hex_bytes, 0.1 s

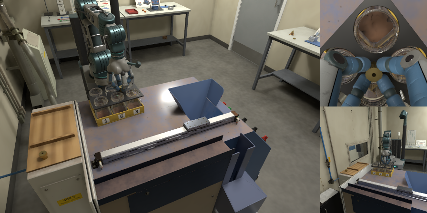R -188 561 874, 0 100 0, -87 0 -50, 19, tips 0 -19 157, 20 0 156, 0 19 156, -19 0 156. Base. Camera 696, 1 62 79, 100 -1 0

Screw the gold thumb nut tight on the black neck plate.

8008008008027FCAD3F81800800800800800800800800800800800800800800800
